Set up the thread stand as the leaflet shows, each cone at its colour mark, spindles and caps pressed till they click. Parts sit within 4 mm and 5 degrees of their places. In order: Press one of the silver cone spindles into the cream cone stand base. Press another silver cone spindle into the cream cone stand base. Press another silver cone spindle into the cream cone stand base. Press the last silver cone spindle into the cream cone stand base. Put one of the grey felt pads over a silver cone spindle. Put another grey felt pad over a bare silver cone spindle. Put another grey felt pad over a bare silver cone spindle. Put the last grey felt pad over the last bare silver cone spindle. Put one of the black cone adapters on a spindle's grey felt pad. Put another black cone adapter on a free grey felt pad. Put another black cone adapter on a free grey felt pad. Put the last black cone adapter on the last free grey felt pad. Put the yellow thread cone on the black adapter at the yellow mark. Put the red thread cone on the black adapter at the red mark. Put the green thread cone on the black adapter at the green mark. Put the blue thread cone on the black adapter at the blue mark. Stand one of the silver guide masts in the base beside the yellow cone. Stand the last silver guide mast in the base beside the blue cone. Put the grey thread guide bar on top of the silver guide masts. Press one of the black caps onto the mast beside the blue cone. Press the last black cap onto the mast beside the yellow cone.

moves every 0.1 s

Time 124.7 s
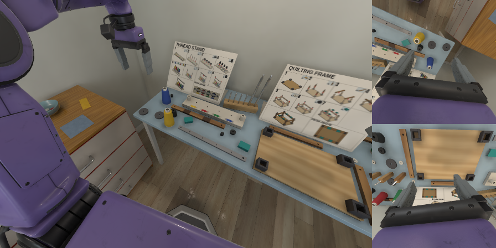C550 R643572298500600500405500532094e623541220 L452556365500600500405500532094e444505281

hold
B500500497
B500500489
B500500477
R501500499 B500500464
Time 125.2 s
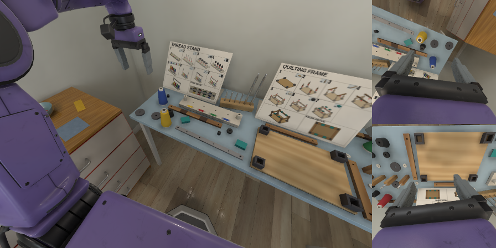C550 R643571298500600500405500532094e624540220 L452556365500600500405500532094e444505281

R502500498 L502499500 B500500453
B500500444
L502500500 B500500437
R500500499 B500500430
B500500425
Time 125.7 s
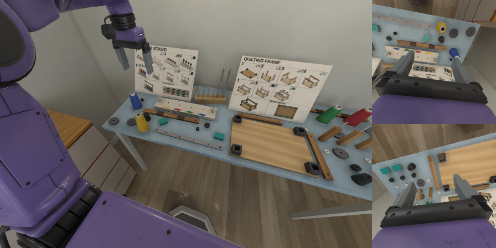C550 R643571297500600500405500532094e623541223 L453557365500600500405500532094e443505280

B500500421
R501500499 L501499499 B500500420
R500500499 B500500420
B500500422
B500500426
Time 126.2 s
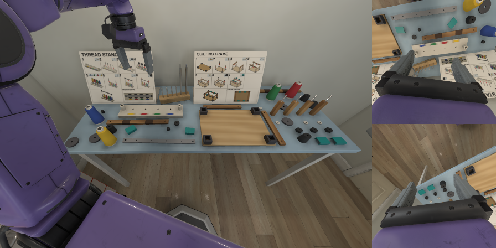C550 R643572297500600500405500532094e623541223 L453556365500600500405500532094e443505280

L499500500 B500500432
B500500439
B500500447
R499499501 L498500500 B500500457
B500500468
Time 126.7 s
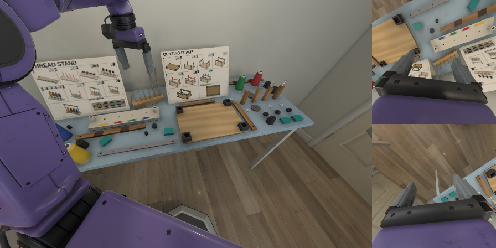C550 R643572297500600500405500532094e623541221 L453556365500600500405500532094e443505281

B500500479
R498500501 L498500500
R498500502 L498500500 B507500507
B519500525
L498502503 B533501543
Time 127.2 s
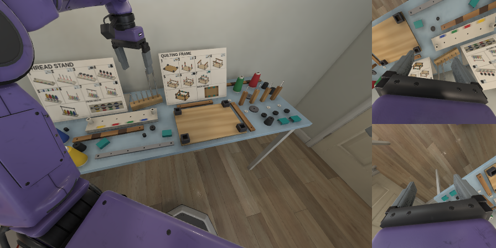C550 R643571298500600501405500532094e623541218 L452555365500600501405500532094e445505283

R500502507 B544502557
B550503565
R498500504 L498501502 B552503566
B548503561
B540502550
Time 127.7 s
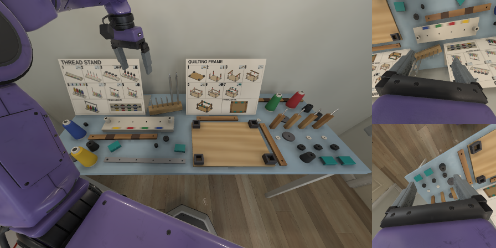C550 R642572298500600499405500532094e622540215 L452557365500600500405500532094e444505280

R500499497 L500499497 B528501535
B514501517
R501499494
L501497496
L501498498
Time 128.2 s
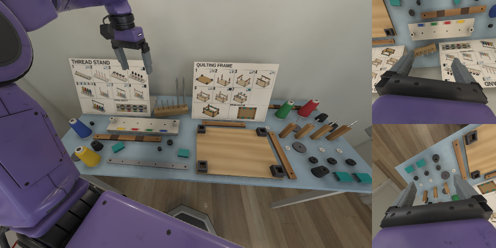C550 R643571298500600500405500532094e623541221 L452556365500600500405500532094e444505282

R500500501
hold
hold
hold
hold
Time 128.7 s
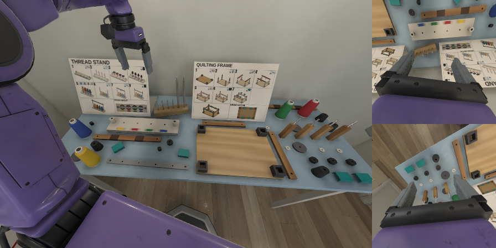C550 R643571298500600500405500532094e623541220 L452556365500600500405500532094e444505282

hold
hold
L501508504500503500493 B500500500
L502518508500507500475
L504534514500513500500
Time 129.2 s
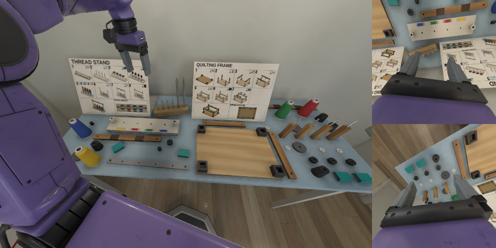C550 R643571298500600500405500532094e623541220 L453559366500600500406500535069e444506283

L505545520500518500483
L506553523500521500500
L506555524500521500482
L507555524500522500500
L507554524501521500488
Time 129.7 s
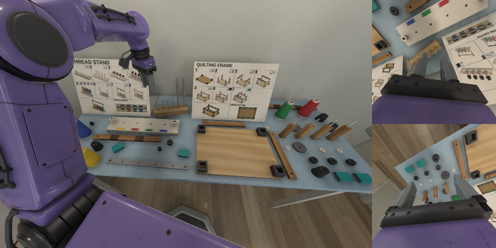C550 R643571298500600500405500532094e623541220 L456584377500600499424500565022e443512295

L506552522501520499500
L505548519501516499500
L503536512501511500500
L502524506
L501511502501502500500
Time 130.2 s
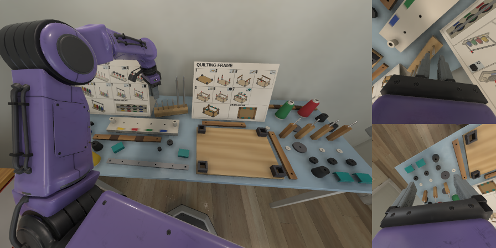C550 R643572298500600500405500532094e623541220 L457602383500600499438500578022e443520305

L500503500501501500503
L500500500
L500500500500500500496
hold
hold
hold
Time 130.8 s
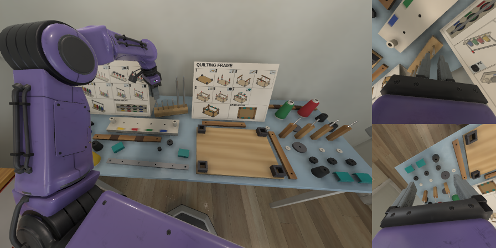C550 R643572298500600500405500532094e623541220 L457602384500600500438500579021e443521305

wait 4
L500506499
L499512499
L499522499
L500527500
L500524500
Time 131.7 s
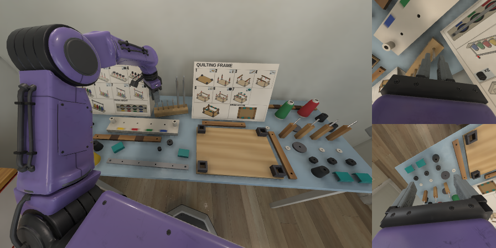C550 R643571298500600500405500532094e623541220 L457609383500600500438500579021e443522307

L500516500
L500507499
L500503499
hold
L500500500500500500479
hold
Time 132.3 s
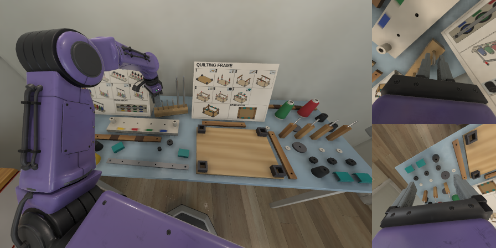C550 R643572298500600500405500532094e623541220 L457613383500600500438500579021e444523308

hold
hold
hold
hold
L500499500
L500493500
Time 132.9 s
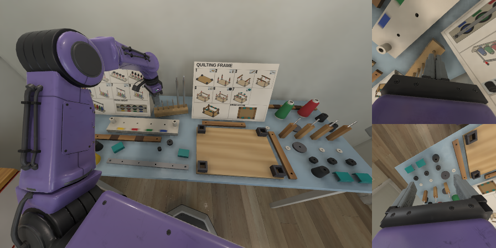C550 R643572298500600500405500532094e623541220 L457613383500600500438500579006e444524308

L500485500
L500473500
L498465499
L492466496
L483472492
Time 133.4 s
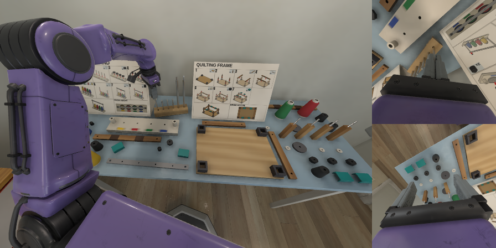C550 R643572298500600500405500532094e623541220 L456601383500600500438500579006e442520305

L470485485
L458496480
L450503476
L447505475
L447505474
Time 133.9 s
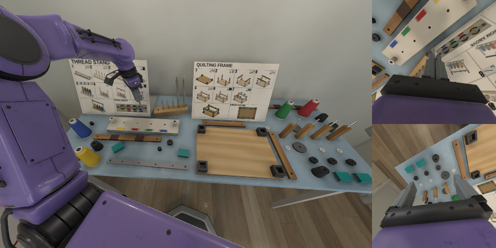C550 R643571298500600500405500532094e623541220 L436599373500600500438500579006e432514296

L448505474
L449505475
L452507476
L462511481
L474515487
